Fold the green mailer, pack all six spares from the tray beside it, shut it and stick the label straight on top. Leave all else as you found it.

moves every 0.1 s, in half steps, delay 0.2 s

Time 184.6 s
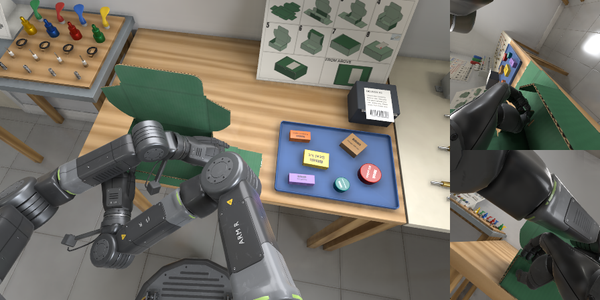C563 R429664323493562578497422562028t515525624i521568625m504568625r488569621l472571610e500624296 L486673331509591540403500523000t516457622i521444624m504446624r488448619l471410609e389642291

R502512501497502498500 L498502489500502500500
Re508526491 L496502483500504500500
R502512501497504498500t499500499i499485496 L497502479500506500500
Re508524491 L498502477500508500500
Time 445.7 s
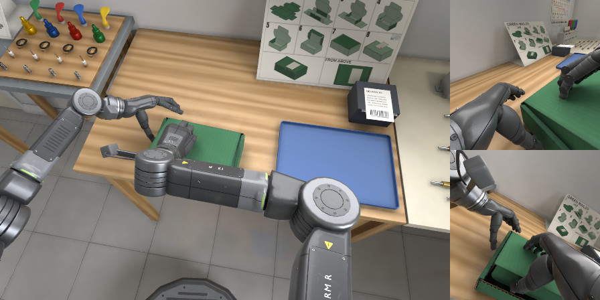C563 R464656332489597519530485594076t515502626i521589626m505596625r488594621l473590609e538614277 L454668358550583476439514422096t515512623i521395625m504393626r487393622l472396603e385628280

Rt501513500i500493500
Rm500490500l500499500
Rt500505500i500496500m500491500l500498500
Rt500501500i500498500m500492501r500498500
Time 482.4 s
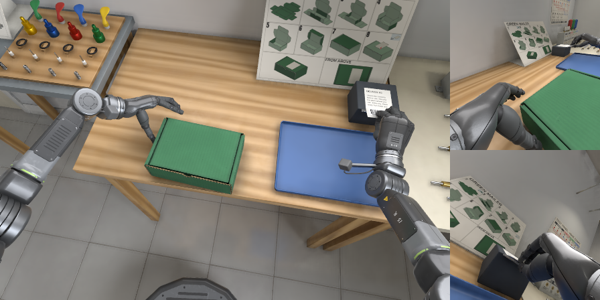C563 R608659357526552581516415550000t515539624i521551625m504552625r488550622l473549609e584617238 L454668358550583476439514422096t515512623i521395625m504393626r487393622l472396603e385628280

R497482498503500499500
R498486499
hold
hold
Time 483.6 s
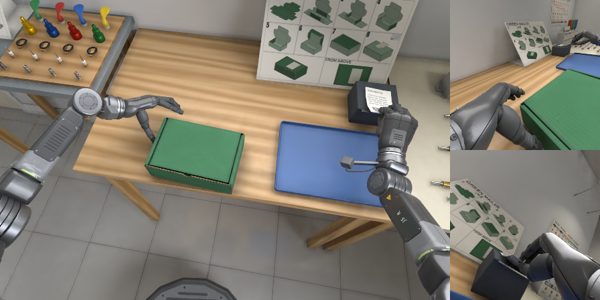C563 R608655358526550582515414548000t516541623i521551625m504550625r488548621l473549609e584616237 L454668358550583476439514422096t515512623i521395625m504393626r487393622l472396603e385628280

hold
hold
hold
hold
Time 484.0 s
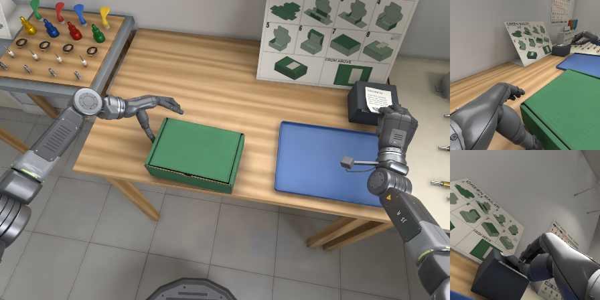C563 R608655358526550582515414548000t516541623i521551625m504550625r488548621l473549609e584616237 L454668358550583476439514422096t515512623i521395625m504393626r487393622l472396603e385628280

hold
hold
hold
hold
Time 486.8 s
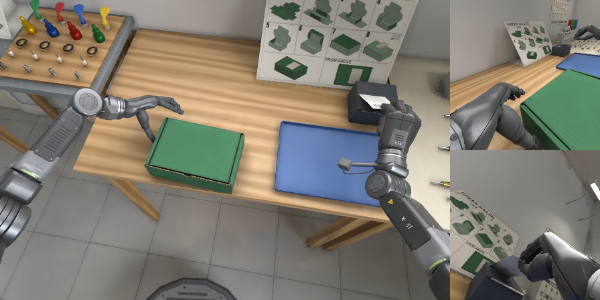C563 R601644352528540587512409538000t516541623i522550625m505551625r488547620l473549609e589611230 L454668358550583476439514422096t515512623i521395625m504393626r487393622l472396603e385627280

R422490452
R424492451506502499500
R423496450
R424498448503502499500
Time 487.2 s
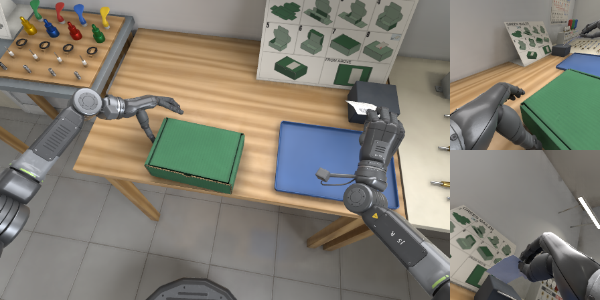C563 R586640344530534589511406532000t516541623i522550625m505551625r488547620l473549609e590611226 L454668358550583476439514422096t515512623i521395625m504393626r487393622l472396603e385628280

R424498448503500499500
R427498448504500498500e498504499
R427496448
R425496447503502499500
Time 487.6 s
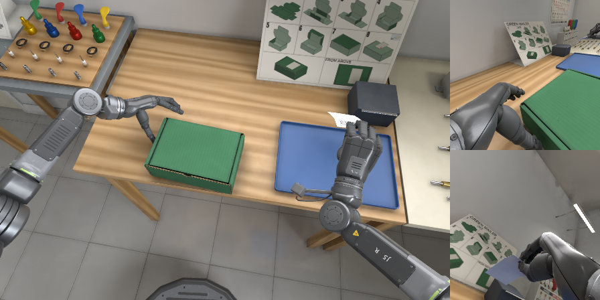C563 R571640334531533589511405531000t516541623i522550625m505551625r488547620l473549609e591612224 L454668358550583476439514422096t515512623i521395625m504393626r487393622l472396603e385627280

R424500448503502499500
R424502448503502499500
R425500447
R425498442503502499500e486524517
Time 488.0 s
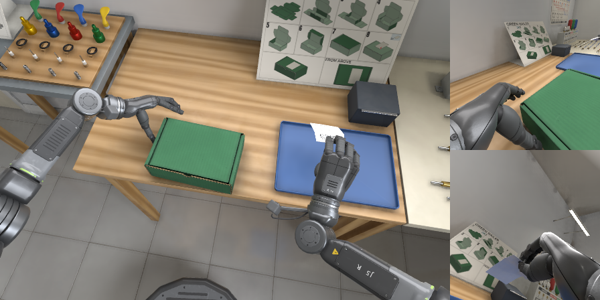C563 R557640324533531589511405529000t516541623i522550625m505551625r488547620l473549609e590616225 L454668358550583476439514422096t515512623i521395625m504393626r487393622l472396603e385627280

R425498440
R423498443504502498500
R431498448
R439498454503502499500
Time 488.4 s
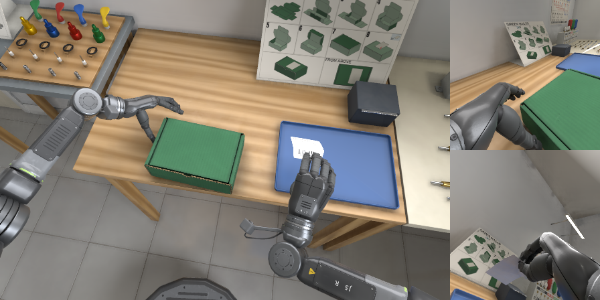C563 R542640313534530589511404528000t516541623i522550625m505551625r488547620l473549609e587621228 L454668358550583476439514422096t515512623i521395625m504393626r487393622l472396603e385627280

R455496464e480526520
R467498474
R483498486
R493498493
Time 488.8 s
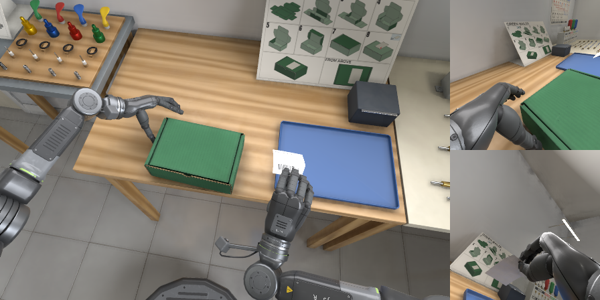C563 R531640305535528589511404526000t516541623i522550625m505551625r488547620l473549609e583627232 L454668358550583476439514422096t515512623i521395625m504393626r487393622l472396603e385627280

hold
hold
hold
hold
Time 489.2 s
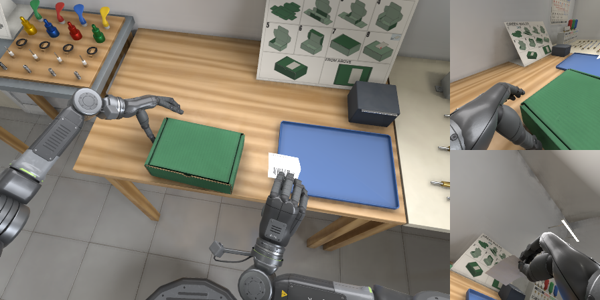C563 R530640304535528589511404526000t516541623i522550625m505551625r488547620l473549609e582627232 L454668358550583476439514422096t515512623i521395625m504393626r487393622l472396603e385627280

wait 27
Rt503517493m500495497
hold
hold
hold
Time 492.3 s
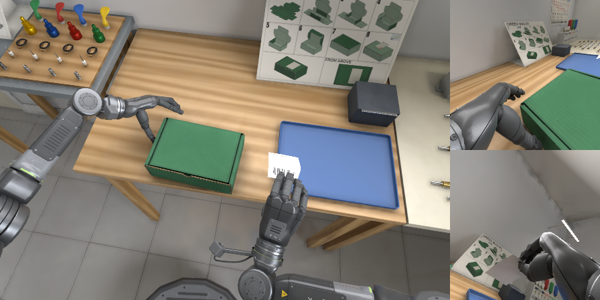C563 R530640304535528589511404526000t516541623i522550625m505551625r488547620l473549609e582627232 L454668358550583476439514422096t515512623i521395625m504393626r487393622l472396603e385627280

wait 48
R486498503
R474498511501502498500e479528510
R456496520e466544519
R445496522e456556517
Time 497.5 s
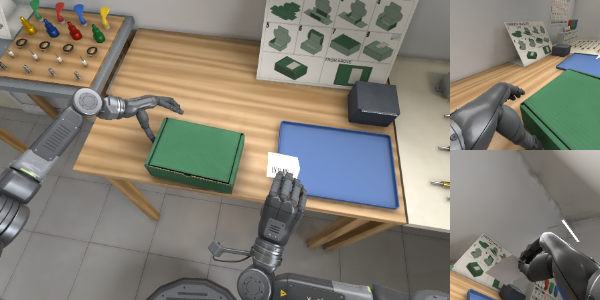C563 R528640305535528589510404526000t516541623i522550625m505551625r488547620l473549609e581629234 L454668358550583476439514422096t515512623i521395625m504393626r487393622l472396603e385627280

R434496524500502500500e445564519
R432498528499504497500
R429498528499504497500e433554530
R430496527e432554525
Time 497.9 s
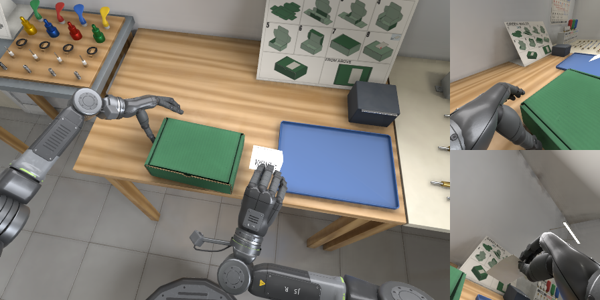C563 R516640310538528588510404526000t516541623i522550625m505551625r488547620l473549609e571641238 L454667358550583476439514422096t515512623i521395625m504393626r487393622l472396603e385627280

R432498525500502500500
R433498523501504498500
R430498524
R427502524
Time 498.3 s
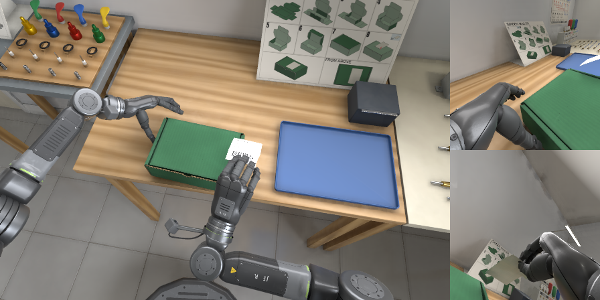C563 R503640316540527587510404526000t516541623i522550625m505551625r488547620l473549609e557650244 L454668358550583476439514422096t515512623i521395625m504393626r487393622l472396603e385628280

R429506525500500500500e429514533
R430508524
R435510523
R445512519
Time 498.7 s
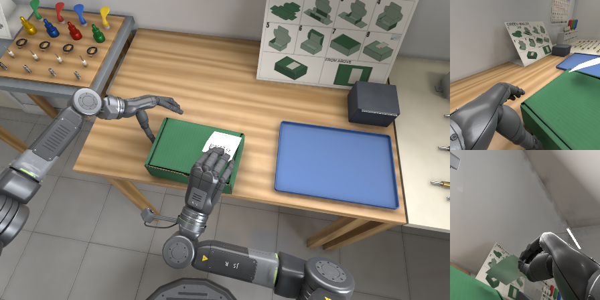C563 R489641322541527587510404525000t516541623i522550625m505551625r488547620l473549609e543653250 L454668358550583476439514422096t515512623i521395625m504393626r487393622l472396603e385627280

R460510514
R473506509
R486502503
R496500500
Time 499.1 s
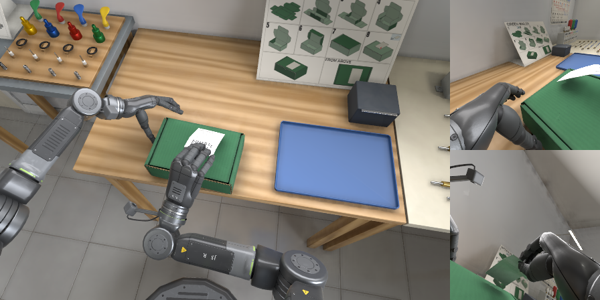C563 R480643325541527587510404525000t516541623i522550625m505551625r488547620l473549609e534655253 L454668358550583476439514422096t515512623i521395625m504393626r487393622l472396603e385628280

hold
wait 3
R504500498
hold
hold
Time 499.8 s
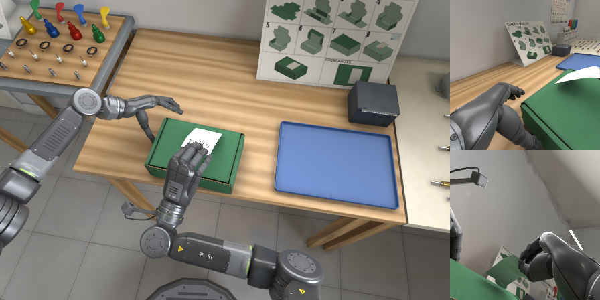C563 R480644325541527587510404525000t516541623i522550625m505551625r488547620l473549609e533655253 L454668358550583476440514422096t515512623i521395625m504393626r487393622l472396603e385628280

hold
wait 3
Rt501517493i498488495m500495498
hold
hold
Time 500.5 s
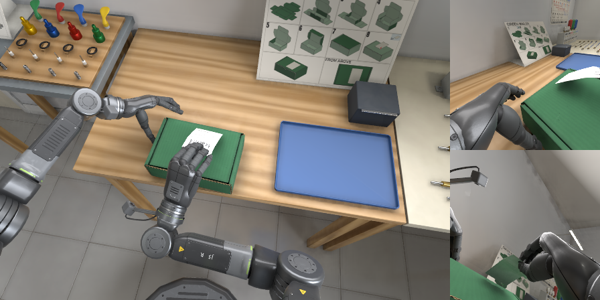C563 R480644325541527587510404525000t516541623i522550625m505551625r488547620l473549609e533655252 L454668358550583476440514422096t515512623i521395625m504393626r487393622l472396603e385628280

hold
hold
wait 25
Rt502516494
hold
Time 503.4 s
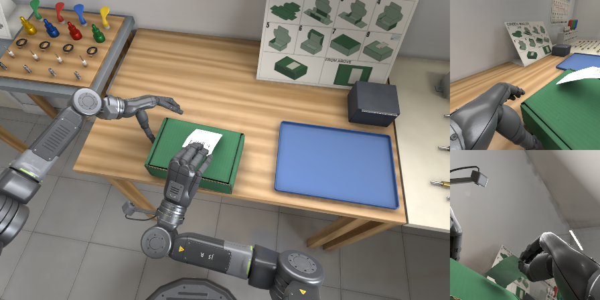C563 R480644325541527587510404525000t516541623i522550625m504551625r488547620l473549609e533655252 L454668358550583476439514422096t515512623i521395625m504393626r487393622l472396603e385628280

hold
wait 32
Rm500494497
hold
hold
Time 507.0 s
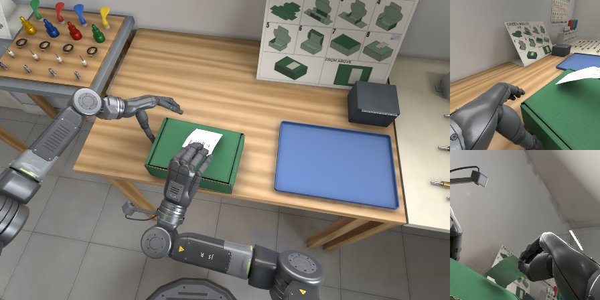C563 R480644325541527587510404525000t516541624i522550625m504551625r488547620l473549609e533655253 L454668358550583476440514422096t515512623i521395625m504393626r487393622l472396603e385628280

hold
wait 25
L501492498
R500500500500498500500 L501486498502500501500
R498502499 L499478497502502504500
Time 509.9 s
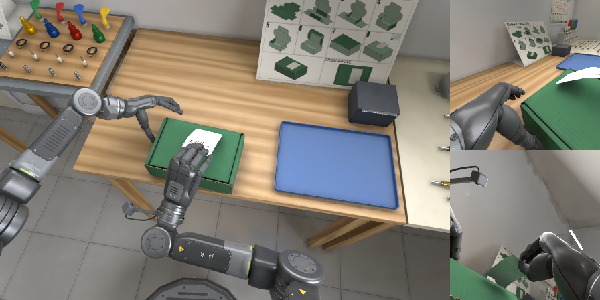C563 R480644325541527587510404525000t516541624i522550625m504551625r488547620l473549609e533655252 L454667358550583476440514422096t515512623i521395625m504393626r487393622l472396603e385627280

R498504499500496500500 L498472496502502504500
R499504497 L498466496504502505500
R499504497e505494503 L498464496503504507500
R499504497500498500500 L499462494503504507500
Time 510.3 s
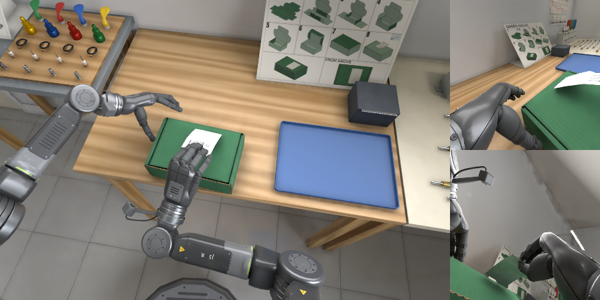C563 R480645326539527588509404526000t516541624i522550625m504551625r488547620l473549609e534655252 L454663358548585477438514423096t515512623i521395625m504393626r487393622l472396603e383625280

R499504497 L499462494501504506500
R502506497 L499464494502502504500
R499504497 L499466497504502505500
R501500498 L499476497502502504500
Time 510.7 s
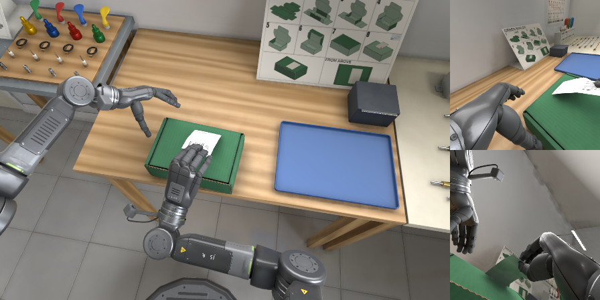C563 R479646325538527588509404526000t516541624i522550625m504551625r488547620l473549609e534655252 L453656357544587478436513424096t515512623i521395625m504393626r487393622l472396603e381622281

hold
hold
R501498498
hold
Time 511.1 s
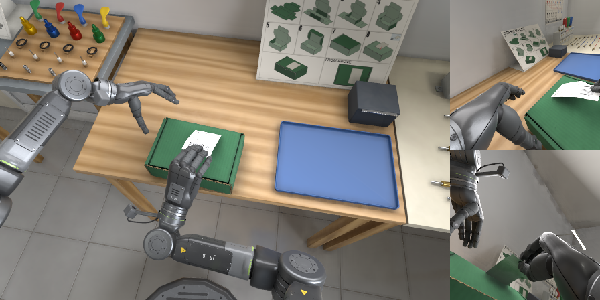C563 R479646325538527588509404526000t516541624i522550625m504551625r488547620l473549609e534655252 L453653357543588478435513425096t515512623i521395625m504393626r487393622l472396603e381620282

hold
hold
L504498498
hold
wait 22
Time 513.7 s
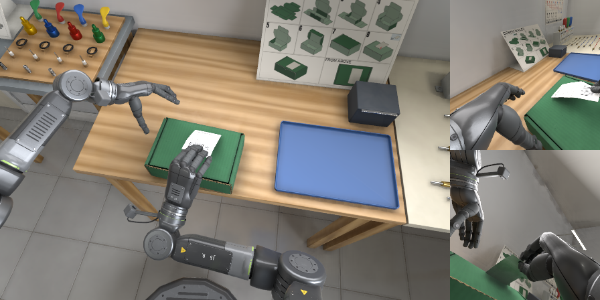C563 R479646325538527588509404526000t516541624i522550625m504551625r488547620l473549609e534655252 L453653357543588478435513425096t515512623i521395625m504393626r487393622l472396603e381620282

hold
Ri498487494m501493496
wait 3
Rm500494497
hold
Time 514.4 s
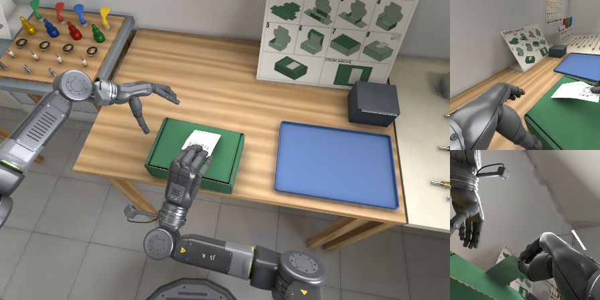C563 R479646325538527588509404526000t516540624i523550625m505551625r488547620l473549609e534655252 L453653357543588478435513425096t515512623i521395625m504393626r487393622l472396603e381620282

hold
hold
R499502494497500501500 L507494493502502501500t500492502i500503501m500503500r500503500l500503502
R499508490494500501500 L515490488504504505500t500486502i500509501m500509500r500508500l500507504
R497514486493500503500 L525484483505506508500t500484501i500512500m500512499r500511499l500510505
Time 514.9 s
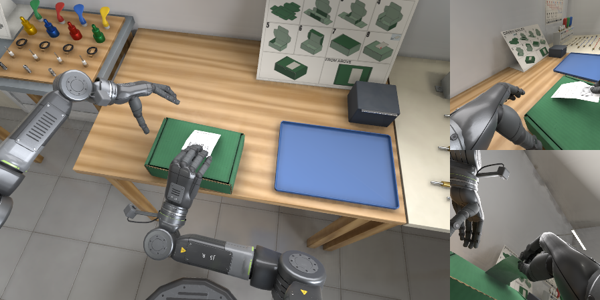C563 R479647325538527588509404526000t516540624i523550625m505551625r488547620l473549609e534655252 L453653357543588478435513425096t515511623i521395625m504393626r487393622l472397603e381620282

R498516484492500502500 L531480477506508509500t500489500i500511500m500511500r500510499l500510504
R499516487489500502500 L538482474507510512500t500490500i500510500m500511500r500511500l500510503
R502516489486500503500 L539486473509512513500t500488500i500512500m500512500r500513500l500510501
R503514492488502504500 L543488473509512513500t500487500i500510500m500512500r500513500l500512500
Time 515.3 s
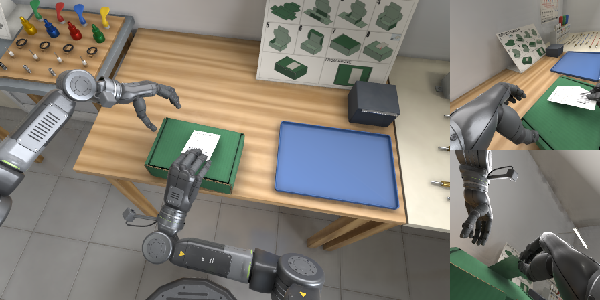C563 R479650323538532587510405531000t516540624i523550625m505551625r488547620l473549609e534657250 L458651354537590479431512428071t515494625i521409626m504407625r487406621l472409608e381619282

R502512494488500504500 L545492472507512512500t500489500i500510500m500512500r500512500l500512500e513484509
R499512494488500504500 L545496472507512512500t500491500i500512500m500512500r500512500l500512500
R499512497487500501500 L542500475510512511500t500491500i500513500m500512500r500512500l500511500
R499510497489500502500 L545502474510512511500t500498500i500505500m500505500r500507500l500503500
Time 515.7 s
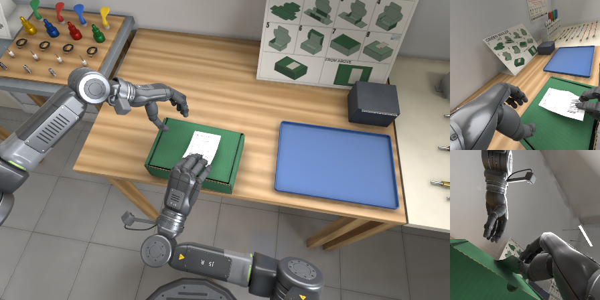C563 R479653322537540584512408538000t516540624i523550625m505551625r488547620l473549609e533658249 L465650349529594482425510434045t515481625i521421626m504420626r487421621l472422609e384617283

R501506498489500502500 L544504476510512511500t501491498i500505499m500503499r500506500l500503500
R501504498492500502500 L544506476508512510500t500499500i500504500m500503500r500502500l500502500
R501504498494500501500 L543510478509512508500t500496499i500504499m500502500r500503500
R501502498 L539514480509510508500t501484495i500510497m500505498
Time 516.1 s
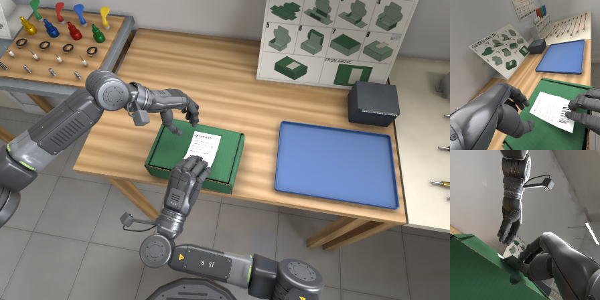C563 R479656322536548580514412546000t516540624i523550625m505550625r488548621l473549609e533658248 L474651344519597486419508442024t515472624i521433625m504431625r487433622l472431609e389615285

L534514484509510508500t500499500i500501500m500503500
L528510487506508506500t501494498i500503499m500502499
Ri497487494m500495497r500497499 L518506490504506505500t499508503i500495502m500499501
L509502494m500500501
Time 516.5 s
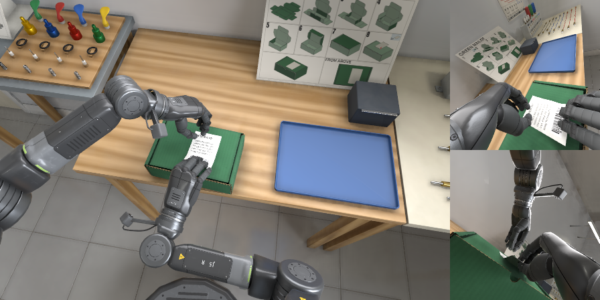C563 R479656322536549579514413548000t516540624i523550625m505550625r488548621l473549609e533659248 L481654341513599490415506448012t515465622i521439624m504435625r487435622l472433609e394615286

hold
Ri495486494r501497499 Li500499500
hold
Ri497488494r501497498
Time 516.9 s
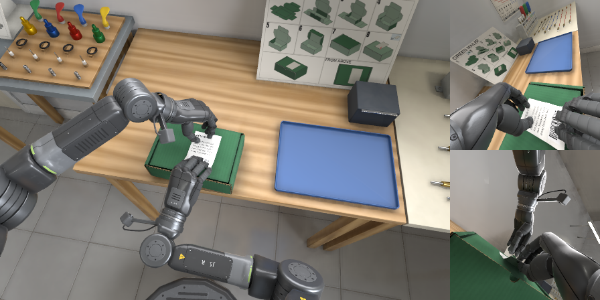C563 R479656322536549579514413547000t517540624i525549625m505550625r487547621l473549609e533659248 L482654340511599491414505450020t515470625i521436626m504435626r487435622l472433609e395615286

Rt502518493i503492497m500496498
L501498498
Rt501517493i502490496 L502498497498500503500
Ri500487494r500499500 L503500495496500507500
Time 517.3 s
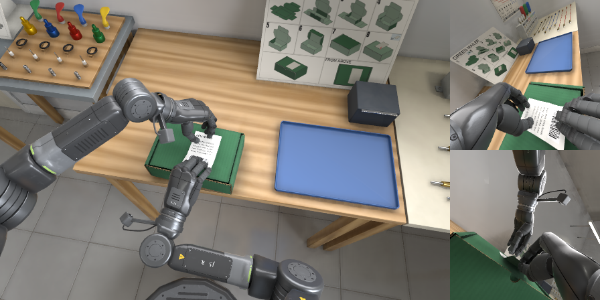C563 R479656322536549579514413548000t516540624i519550625m505550624r488547620l473549609e533659248 L482654340512599491414506450020t515470625i521436625m504435626r487435622l472433609e395615286

L503500495495500508500
L502504494493500510500
Rt499517493r501497499 L500508496493500510500
L500512496495500511500
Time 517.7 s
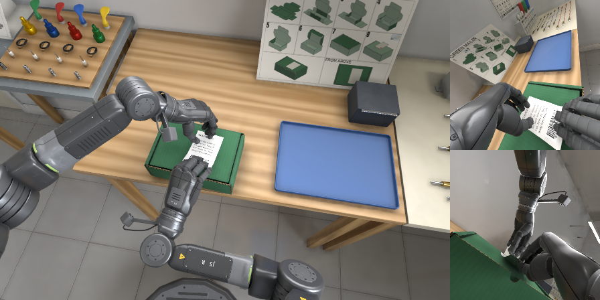C563 R479656322536549579514413547000t517540624i521550625m504550624r488546620l473549609e533659248 L483655340507599488414501450020t515470625i521436625m504435626r487435622l472433609e397614286

L502512497496500509500
L503512499497500508500
L503512499
L501510498
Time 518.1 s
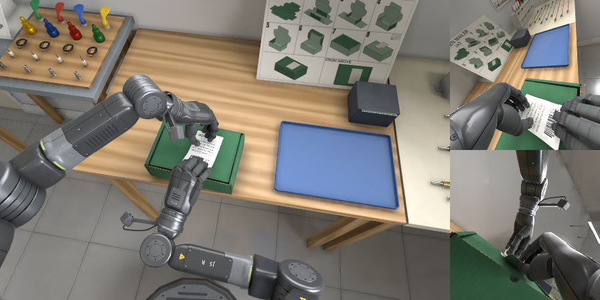C563 R479656322536549579514413547000t517540624i521550625m504550624r488546621l473549609e533659248 L483657339501599485414493450020t515470625i521436625m504435626r487435622l472433609e401613287

L499506497
Lm499498501
hold
hold
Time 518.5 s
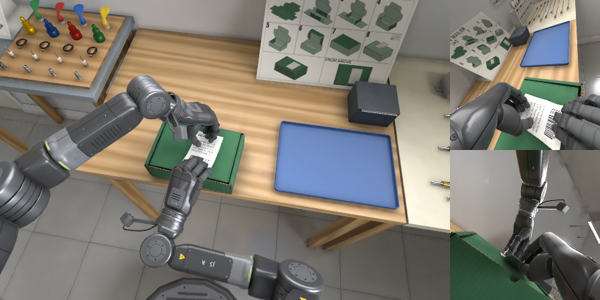C563 R479656322536549579514413547000t517540624i521550625m504550624r488546620l473549609e533659248 L483658339500599485414492450019t515470625i521436625m504437624r487435621l472433609e402613287

Rt498517493m500497499r500498498 L498500499
L498496499m500497502
L498492496
L498488496m500497502
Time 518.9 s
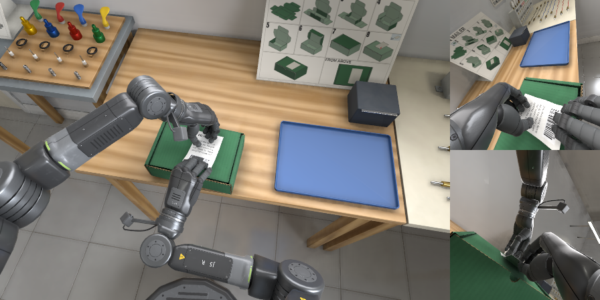C563 R479656322536549579514413547000t516540624i521550625m504550625r488546620l473549609e533659248 L483658339499599485414492450019t515470625i521436625m504437624r487435621l472433609e402613287

L499486497
L499486497m500501499
hold
hold
